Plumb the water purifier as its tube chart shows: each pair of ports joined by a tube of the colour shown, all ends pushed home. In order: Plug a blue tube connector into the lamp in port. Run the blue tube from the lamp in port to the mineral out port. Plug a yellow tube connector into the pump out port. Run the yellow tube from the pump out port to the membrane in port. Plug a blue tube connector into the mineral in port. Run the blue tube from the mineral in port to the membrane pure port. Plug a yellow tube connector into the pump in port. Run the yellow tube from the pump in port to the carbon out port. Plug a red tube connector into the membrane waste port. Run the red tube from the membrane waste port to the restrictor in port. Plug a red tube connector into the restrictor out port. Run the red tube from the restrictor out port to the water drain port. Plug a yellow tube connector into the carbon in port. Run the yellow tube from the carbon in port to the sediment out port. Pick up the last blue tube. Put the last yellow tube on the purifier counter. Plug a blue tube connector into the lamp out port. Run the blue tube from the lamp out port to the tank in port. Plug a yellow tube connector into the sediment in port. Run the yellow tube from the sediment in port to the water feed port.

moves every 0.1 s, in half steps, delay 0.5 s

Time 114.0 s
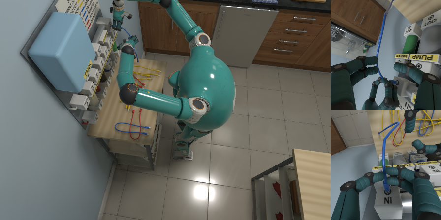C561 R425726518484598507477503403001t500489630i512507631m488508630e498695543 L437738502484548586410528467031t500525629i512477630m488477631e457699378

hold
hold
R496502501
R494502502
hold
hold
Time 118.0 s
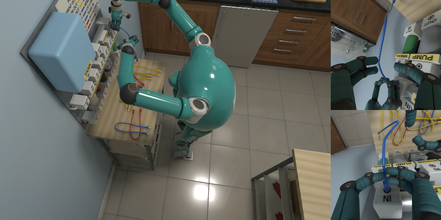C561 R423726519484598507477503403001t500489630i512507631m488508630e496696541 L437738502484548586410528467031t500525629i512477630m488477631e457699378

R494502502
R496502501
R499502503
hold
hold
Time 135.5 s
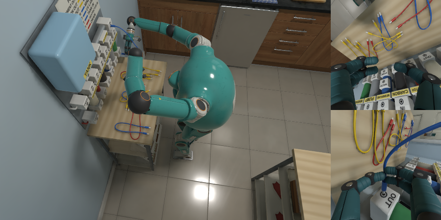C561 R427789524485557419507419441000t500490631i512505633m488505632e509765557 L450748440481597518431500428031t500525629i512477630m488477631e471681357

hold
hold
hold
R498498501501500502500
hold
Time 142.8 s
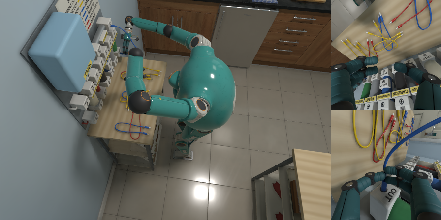C561 R424789525485558420507420441000t500491631i512505632m488506632e505764555 L450748440481597518431500428031t500525629i512477630m488477631e471681357

R504502499
hold
Rm500493495
hold
R504502499
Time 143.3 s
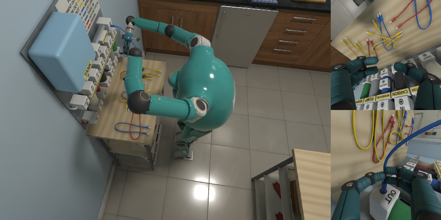C561 R425789525484557420507419441000t500491631i512505632m488505632e507764556 L449748440481597518431500428031t500525629i512477630m488477631e471681357

hold
hold
R500500500500500500500
hold
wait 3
R500500500
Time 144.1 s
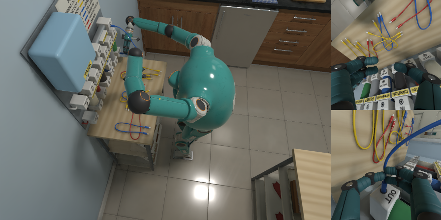C561 R425789525484557420507419441000t500491631i512505632m488505632e506764556 L450748440481597518431500428031t500525629i512477630m488477631e471681357

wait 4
R504500499t500504495i500497496m500497496
R506502498t500497498i500506498m500505498
R504502499500498500500t500491499i500512499m500512498
Rt500490500i500513500m500513500
Ri500512500m500510500
Rt500497500i500508500
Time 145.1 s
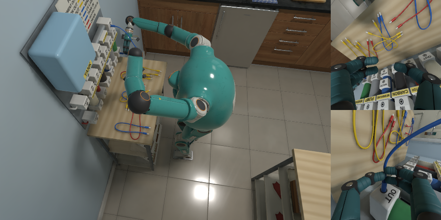C561 R425789525484557420507419441000t500491631i512505632m488505632e506764556 L450748440481597518431500428031t500525629i512477630m488477631e471681357

Ri500506500m500501500
Rt500499499i500503500m500502500
Rt500497500i500501500m500503500
Ri500499500
hold
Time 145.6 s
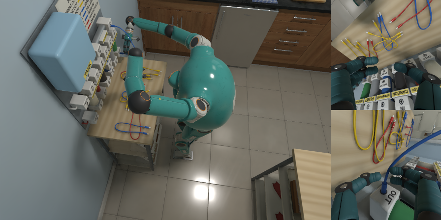C561 R425789525485557419508419441020t500481630i512518630m488517631e506764556 L450748440481597518431500428031t500525629i512477630m488477631e471681357

R500498500
R501490510501502497500
R505480521503506497500
R513478536508510497500
R522480545509514497500t500501500
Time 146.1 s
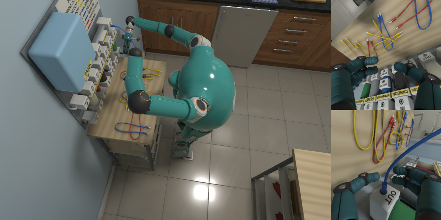C561 R425789525485557419508419441026t500478630i512521630m488521631e506764556 L450748440481597518431500428031t500525629i512477630m488477631e471681357

R541484543513520493500m500499500
R561490536514522491500m500499500
R568494525513524489500i500499500
R567496515513528489500
R555498506513528489500e583462532
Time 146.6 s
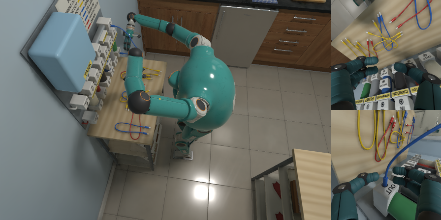C561 R428785532481562424501422437026t500478630i512521630m488521631e511761560 L450748440481597518431500428031t500525629i512477630m488477631e471681357

R543500502511528488500
R534500501509530488500
R530500500509530488500
R531500498506530487500
R529502498504530488500
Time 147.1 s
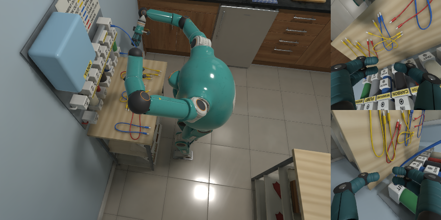C561 R445783538470573439477432430024t500479630i512520630m488520630e535754571 L450748440481597518431500428031t500525629i512477630m488477631e471681357

R529502498504530488500
R527502499506530487500
R525502498506530487500
R525502498506532487500
R525504498506532487500e517442494
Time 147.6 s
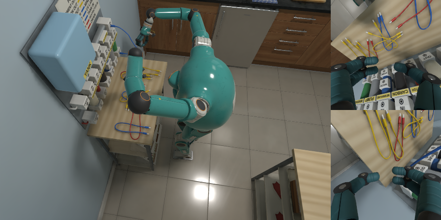C561 R453784538463581454450441436024t500479630i512520630m488520630e548743574 L450748440481597518431500428031t500525629i512477630m488477631e471681357

R522504496505530490500
R520502497505530490500
R520504497506530487500
R518504496506530487500t500502499i500499500m500498500
R516504497506532487500t500501500m500499500
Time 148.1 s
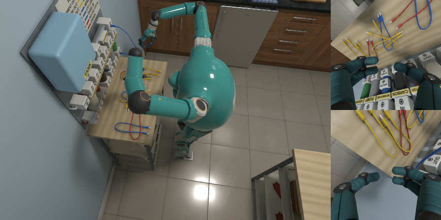C561 R460785538462588470426452452024t500479630i512520630m488520630e555728573 L450748440481597518431500428031t500525629i512477630m488477631e471681357

R516504498504532488500t500502499
R516502498504532488500t500500501
R514506497504532488500
R513506495503532490500t500499500
R513504495501532491500
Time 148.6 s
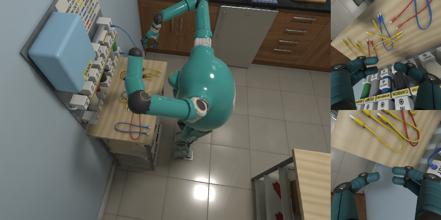C561 R465786537466593486411463474022t500480629i512520630m488519630e554715570 L450748440481597518431500428031t500525629i512477630m488477631e471681357

R511504496499532492500t500500499
R511506494497532492500
R512506492498532494500t500501500
R511506488498534494500
R510508486496534495500
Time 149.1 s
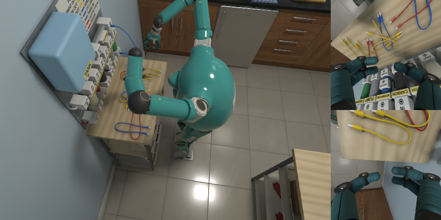C561 R470787536473596498404473502023t500480629i512519630m488519630e548698562 L450748440481597518431500428031t500525629i512477630m488477631e471681357

R511510483496532495500
R509510482496532495500
R509510482496534495500m500499500e480494490
R509510482496534495500e483506500
R508510480497532497500e483508500
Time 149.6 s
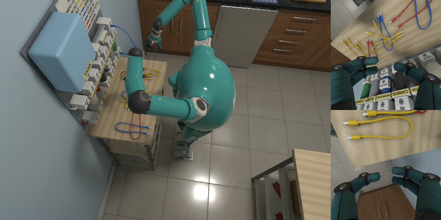C561 R473789534479598504408479533022t500480629i512519630m488519630e542691557 L450748440481597518431500428031t500525629i512477630m488477631e471681357

R505512479497532497500e478506497
R505512479496534495500e475508496
R503510480496534495500e476506493
R505516479498534494500e473510495
R501514478496532495500e476512498
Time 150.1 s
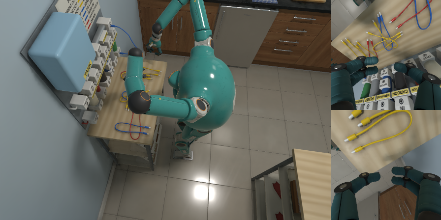C561 R475792529485599506422484561021t500480629i512519630m488518630e536689554 L450748440481597518431500428031t500525629i512477630m488477631e471681357

R501512478497532497500i500499500e478510497
R503516480496534495500e476512498
R500516481497534497500e477514500
R496514482497532497500e478514499
R498518484497532497500e476516498
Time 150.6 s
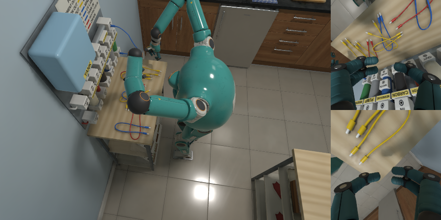C561 R476795523492599507445490583021t500480629i512519630m488518630e529691553 L450748440481597518431500428031t500525629i512477630m488477631e471681357

R501522485497534499500i500501500e479518501
R498520484498534501500t500502499i500499500m500499500 Le504494501
R498524482497534499500t500501500e474506486
R498528482497534499500t500502500 Le503496501
R500532483498532501500t500500501i500500501e467506478
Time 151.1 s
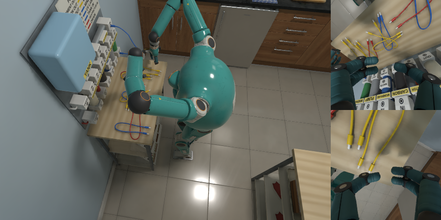C561 R476800518498600506474494596021t500480629i512518630m488518630e522695552 L450749440481597518431500428031t500525629i512477630m488477631e471681357

R499534485500530500500
R491516486499524503500e483506489
R499518492498518501500
R501514496498512501500e492514503
R501510497499506498500
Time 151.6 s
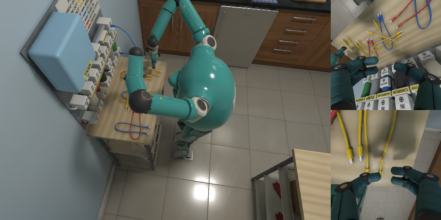C561 R476808513500600505506495600018t500482629i512518630m488517630e514698548 L450750440482597517431500428031t500525629i512477630m488477631e471681357

hold
hold
hold
hold
hold
